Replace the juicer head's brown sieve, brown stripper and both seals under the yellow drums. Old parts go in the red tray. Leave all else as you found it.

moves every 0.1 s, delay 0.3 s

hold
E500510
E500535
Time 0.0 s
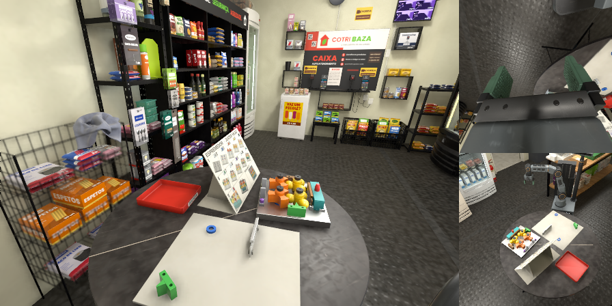C522 R630581311500600499402500483094e555545273 E489522

E500567
E500590
E500593
E500572
hold
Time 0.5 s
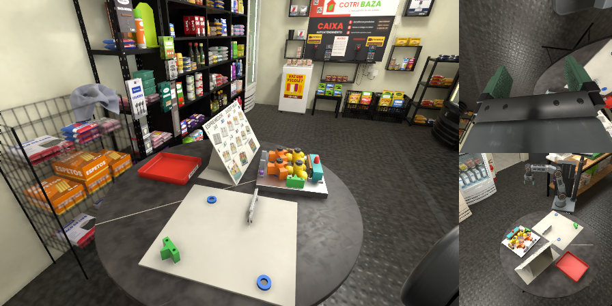C531 R630577312500600500402500483094e555542275 E489531

hold
hold
hold
hold
hold
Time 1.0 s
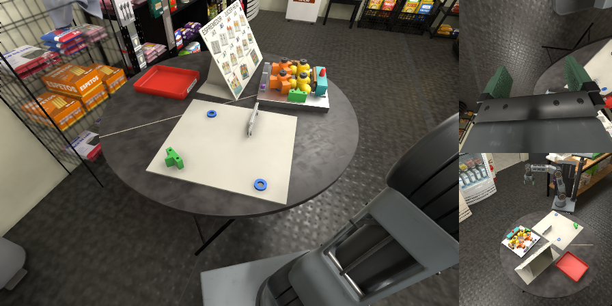C549 R630571316500600500402500483094e555536279 E489548

hold
E492497
E468490
E435479
E402468
E381460
E376459
E391464
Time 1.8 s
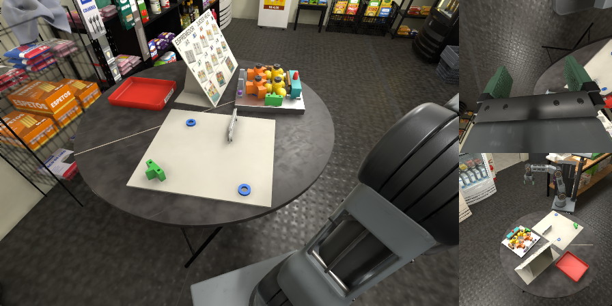C546 R616572334500600499405500468094e548537285 E480546

E422474
hold
hold
hold
hold
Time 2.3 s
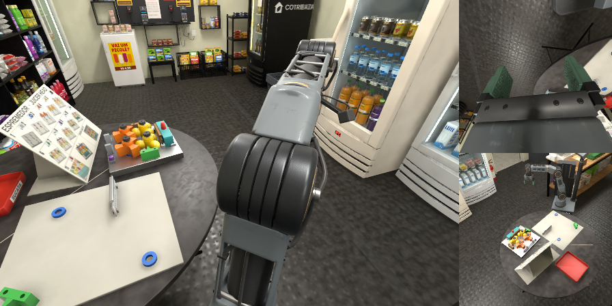C535 R545576376500600499437500422094e512540299 E448535

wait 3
B500500502
B500500506
B500500513
B500500521
B500500528
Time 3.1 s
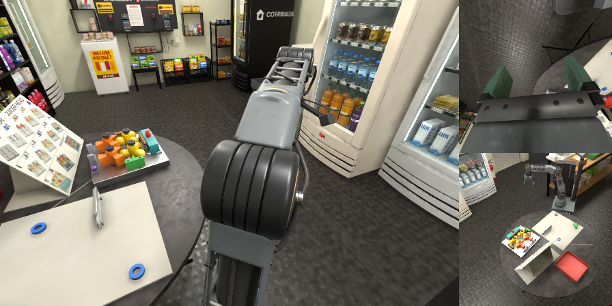C534 R539576377500600499440500420094e510540299 E446534

R499500500 B500500535
B500500541
B500500547
B500500552
B500500558
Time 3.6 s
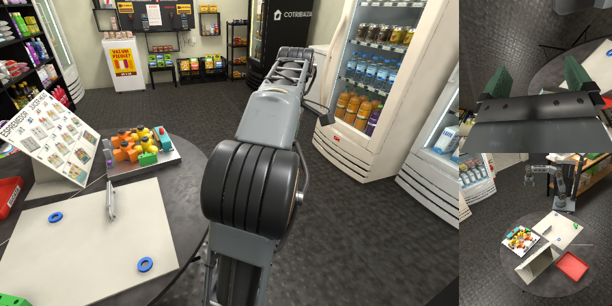C534 R539576377500600499440499420094e510540299 E446534

B500500563
B500500568
R499500500 B500500572
B500500576
B500500579
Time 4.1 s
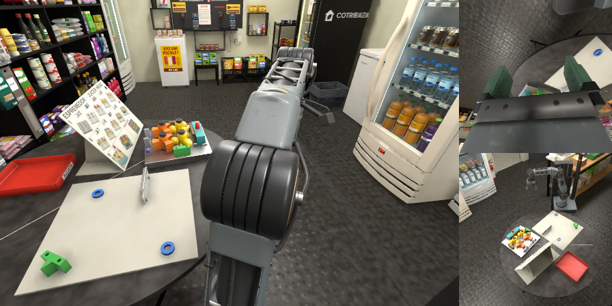C534 R539576377500600499440499420094e510540299 E446534

B500500582
B500500585
B500500587
B500500588
B500500588
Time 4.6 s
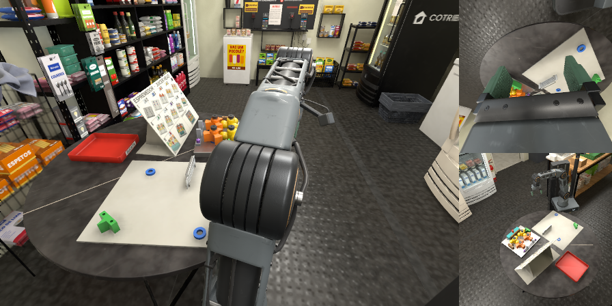C534 R539576377500600499440499420094e510540299 E446534

B500500588
B500500587
B500500586
B500500584
B500500582
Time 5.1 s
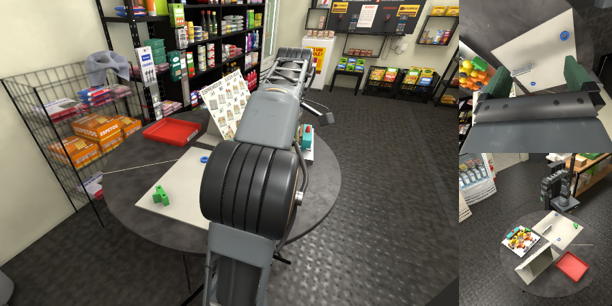C534 R539576377500600499440499420094e510540299 E446534

B500500579
B500500575
B500500571
B500500566
B500500562
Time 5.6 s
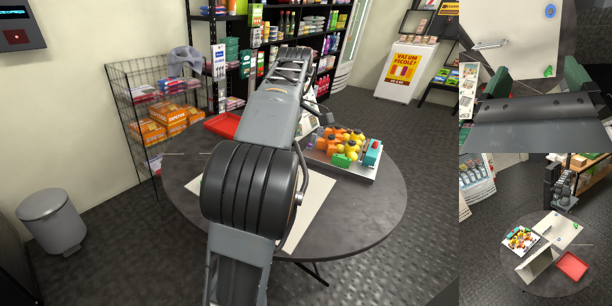C534 R539576377500600499440499420094e510540299 E446534

B500500556
B500500550
R501500500 B500500544
B500500538
B500500532
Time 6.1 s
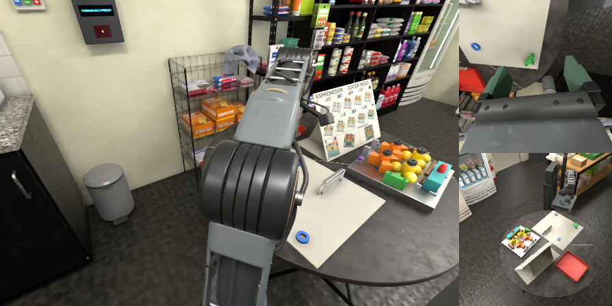C534 R539576377500600499440500420094e510540299 E446534

B500500525
B500500518
R501500500 B500500511
hold
B497500502
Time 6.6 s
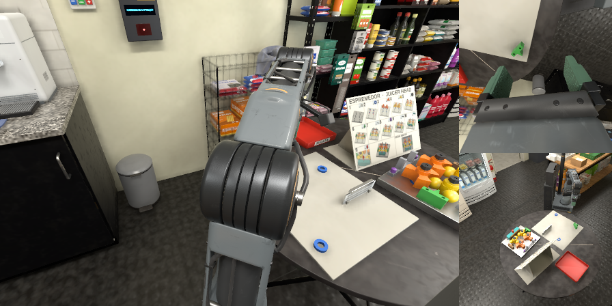C534 R539576377500600499440500420094e510540299 E446534

B492500505
B487500509
B482500513
B477500517
B472499521
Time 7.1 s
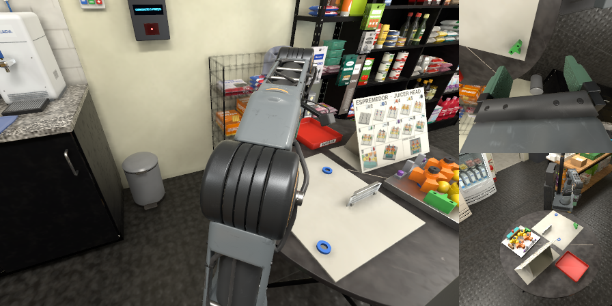C534 R539576377500600499440500420094e510540299 E446534

B467499525
R499500500 B462499527
B457499529
B453499533
B449498537
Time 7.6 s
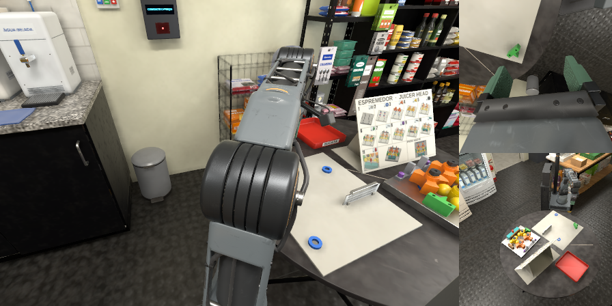C534 R539576377500600499440500420094e510540299 E446534

B445498540
B441498542
B438498543
B436497547
B433497548
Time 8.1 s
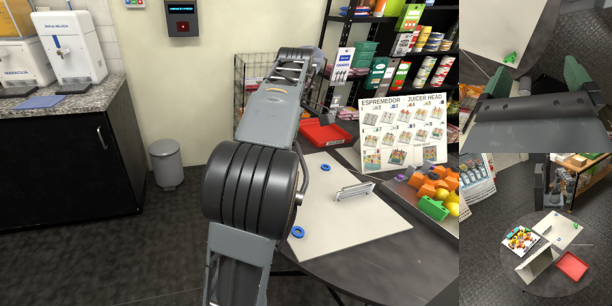C534 R539576377500600499440500420094e510540299 E446534

B430497549
B428497550
B426496553
B425496554
B424496554
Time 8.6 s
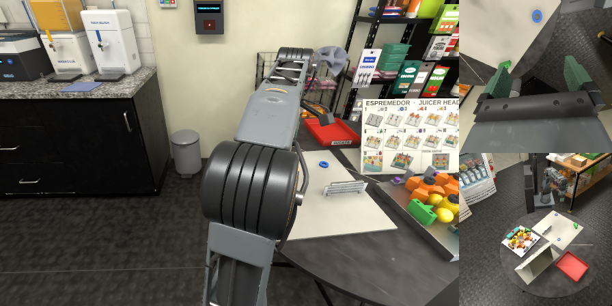C534 R539576377500600499440500420094e510540299 E446534

B423496553
B423496554
B423496554
B423496554
B424496554
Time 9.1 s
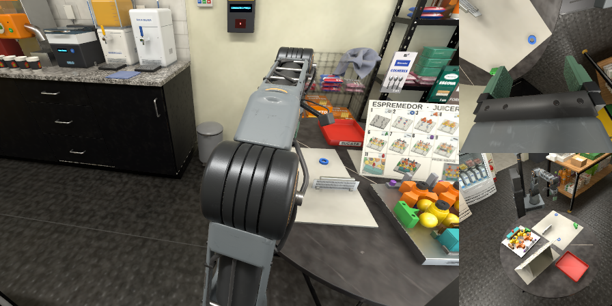C534 R539576377500600499440500420094e510540299 E446534

B425496553
B427496552
B429496550
B431496548
B433497545
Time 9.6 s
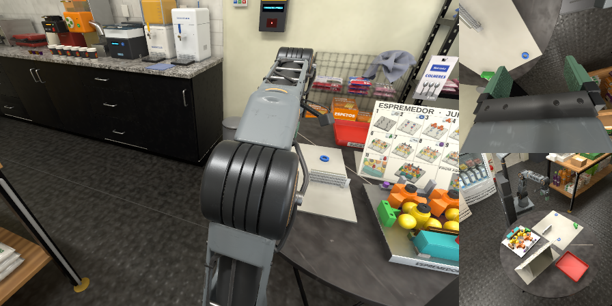C534 R539576377500600499440500420094e510540299 E446534

B436497543
B440497543
B443497541
B446497537
B450498533
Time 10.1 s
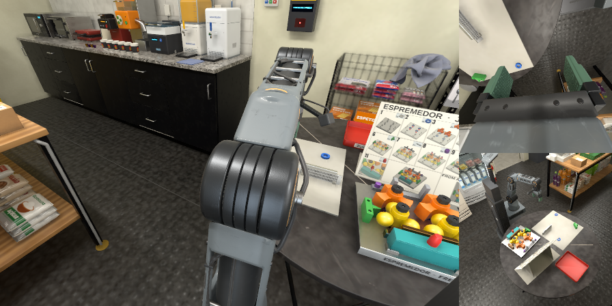C534 R539576377500600499440500420094e510540299 E446534

B455498530
B460498527
B464498525
B468499519
B473499515
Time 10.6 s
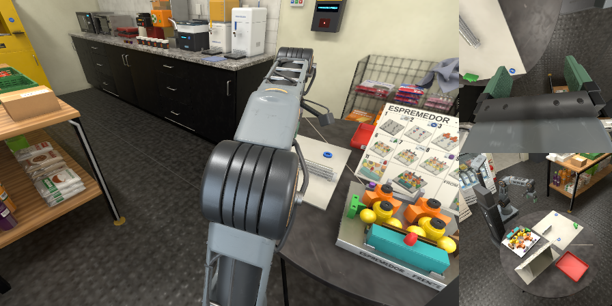C534 R539576377500600499440500420094e510540299 E446534

R501500500 B479499512
B484499510
B489499506
B494499503
B498499500
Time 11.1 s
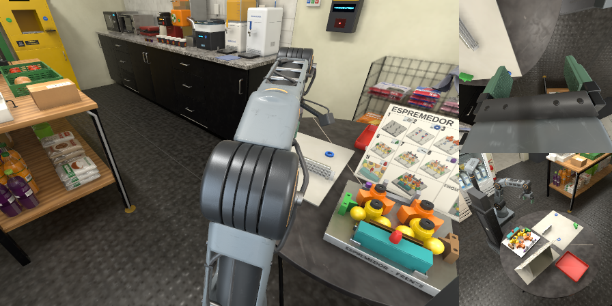C534 R539576377500600499440500420094e510540299 E446534

B500499496
B500499490
B500499483
B500499476
B501499469
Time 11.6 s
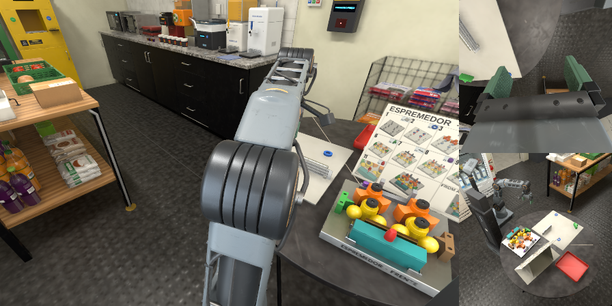C534 R539576377500600499440500420094e510540299 E446534

B500499462
B500499457
B500499451
R500500500 B500499445
R501500500 B499499441
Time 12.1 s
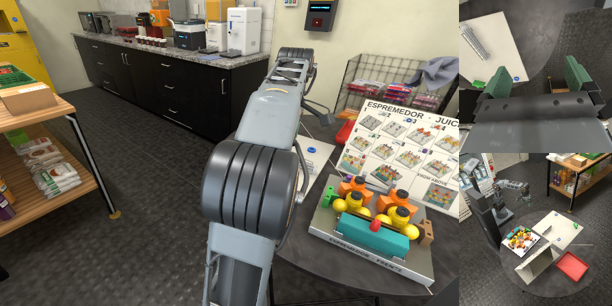C534 R539576377500600499440500420094e510540299 E446534

B499499436
B499499431
B500499427
B500499424
B499499421
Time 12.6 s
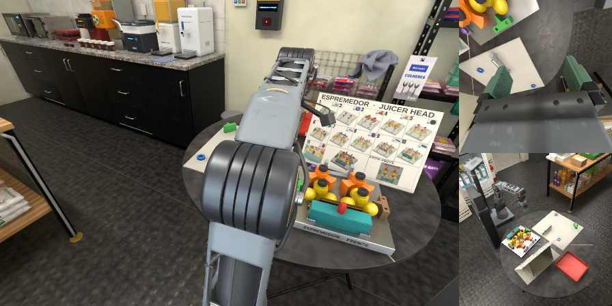C534 R539576377500600499440500420094e510540299 E446534

B499499419
B499499415
R500500500 B499499413
B499499413
B499499412
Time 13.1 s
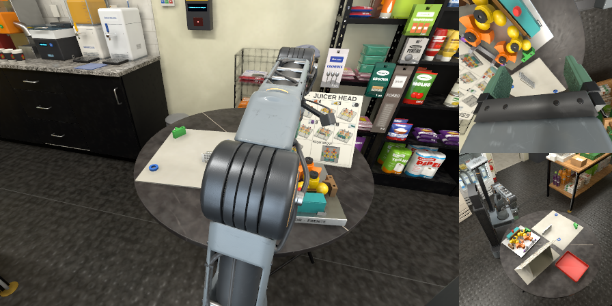C534 R539576377500600499440499420094e510540299 E446534

B499499411
B499499411
B499499412
B499499414
B498498415
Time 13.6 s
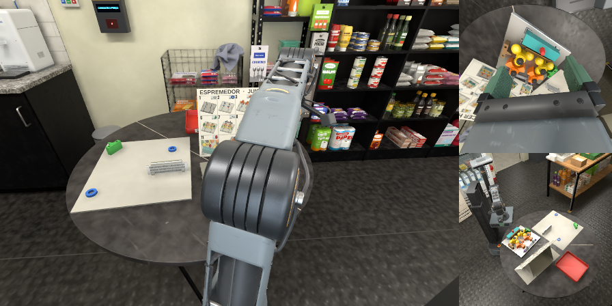C534 R539576377500600499440499420094e510540299 E446534

B498498418
B499498420
B499498423
B499498427
B498498432
